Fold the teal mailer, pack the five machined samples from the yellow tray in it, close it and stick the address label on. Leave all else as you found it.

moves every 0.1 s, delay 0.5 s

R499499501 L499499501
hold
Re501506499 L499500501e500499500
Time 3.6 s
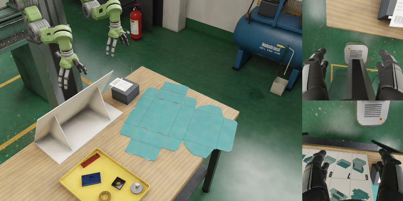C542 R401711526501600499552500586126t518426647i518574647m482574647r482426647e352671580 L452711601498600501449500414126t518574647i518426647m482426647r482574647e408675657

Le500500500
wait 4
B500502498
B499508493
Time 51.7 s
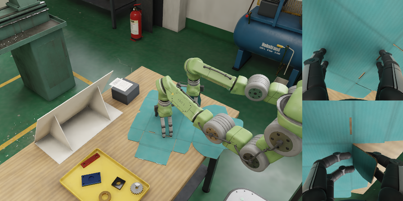C542 R560747516511599496531500595014t518492628i518522628m482524628r482502627e622691482 L517751483498600499523500403126t518574647i518426646m482426646r482574647e569695424

hold
L502499495501496500500m500503502
L501486489503490499500i500503502r500496502
R501500500 L497475483505483499500
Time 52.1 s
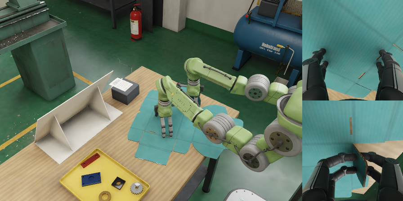C542 R560747516511599496531500595000t518501623i518517627m482518627r482502626e622691482 L517751483498600499522500403126t519574647i518426646m482426646r482574647e569695424

Rt500501499 L493471477506478499500t500501500i500499500m500500499r500502500
R502499497 L491475473506474498500t500502499m500498499r500504499
R501498494 L490479471507471497500t500502499
R504498493500499500500 L488482469507470496500e500496479
R511498494500498500500i500491495m500489495 L487484466507470495500t500501500e497499478
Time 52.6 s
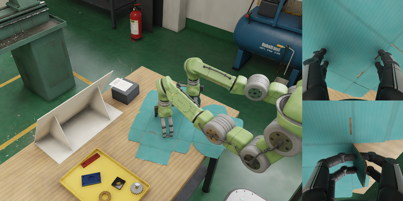C542 R559747517511599496531500595000t518501623i518517627m482518627r482502626e622690483 L516748480499600501531502405126t518571647i518428647m482428648r482570648e570694421

R515499497500496500500t500502498r500514490 L486486465507470494500
R516499498500494500500 L487487466507469493500
R514499500500492500500 L487488466506469492500
R511499503500490500500 L487489466506470491500
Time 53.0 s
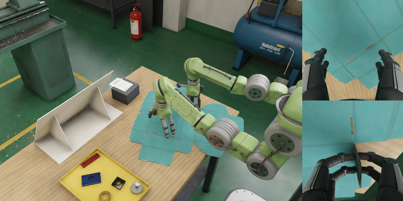C542 R559747515512599496531500595000t518500624i518516627m482518627r482502626e623690482 L512738469499599511564509424126t518573647i518427647m482426647r482573647e571692411

R508500506500488500500e502501501 L487489466507470490500e496499482
R504499508500485500500e501498501 L487488466507469490500e495503483
R501500510500483500500 L488487465507469489500e494501483
R498500511501482500500r500514489e496500503 L488487466506470488500e493497484
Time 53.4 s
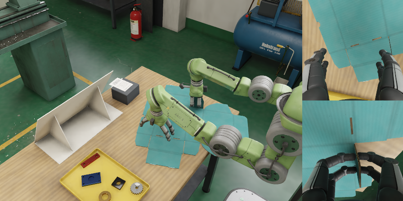C542 R565746514512599497525500597000t518500624i518516627m482518627r482502626e628692480 L506732455501598521591508460126t518574647i518426647m482426647r482574647e571690402

R496501511501481500500e497499502 L488488466506470487500e491498484
R493500510500481500500 L487488466506471486500e490495484
R490499509500480500500 L491492475505479490500
R488498507500480501500 L496496488
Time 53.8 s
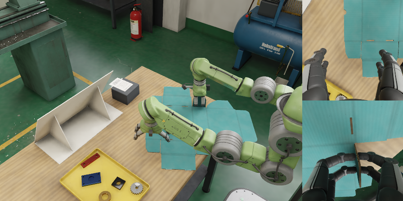C542 R567746516512599499506501600000t518500623i518516627m482518627r482502626e629692480 L500728440503595532600496503126t518574647i518426647m482426647r482574647e570690394

R486499506501479501500 L501499498500498499500
R484499506501479501500
R488499503500485501500
R495499501500493501500i500491496
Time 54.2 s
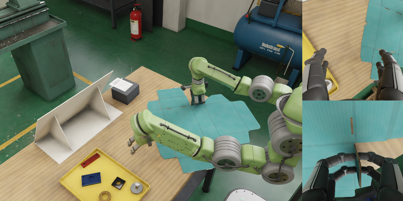C542 R564747521513599502480501598000t518500623i518516627m482518627r482502626e625691483 L495723426505591542588476541126t518574647i518426647m482426647r482574647e567688388

Re496515501
Re497515502
Rt500503498e497513502
Re497511502
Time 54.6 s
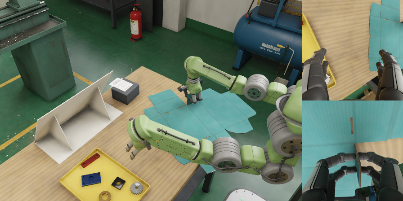C542 R558747523511599506453500588000t518500623i518516627m482518627r482502626e621691484 L495723425505590543585474545126t518574647i518426647m482426647r482574647e567688388

hold
Rt500503497r500514488
R503498501 L501499501
hold
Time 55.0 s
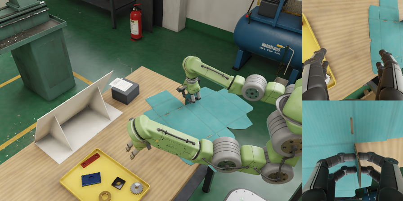C542 R557747523511599506450500587000t518500623i518516627m482518627r482502626e620692484 L495723425505590543586474545126t518574647i518426647m482426647r482574647e567688388

R502499500
Re496511502 L502499500
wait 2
R493499500500495500500
R485499500500489500500i500492496
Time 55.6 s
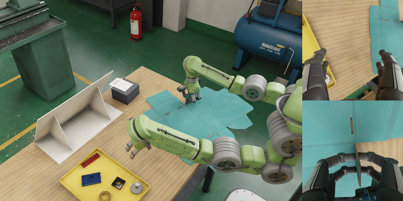C542 R557746523511599506450500587000t518500623i518516627m482518627r482502626e621692484 L494723425505590543586474545126t518574647i518426647m482426647r482574647e567688388

R480499499500483500500
R480500497500479501500
R480500494500478501500
R480499491501479501500
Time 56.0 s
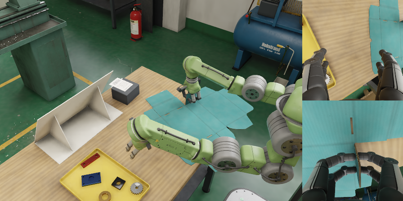C542 R557747523511599506450500587000t518500623i518516627m482518627r482502626e620693484 L495723425505590543586474545126t518574647i518426647m482426647r482574647e567688388

R480499488500479501500
R481499487500479501500
R482499485500478501500
R483498483500478501500
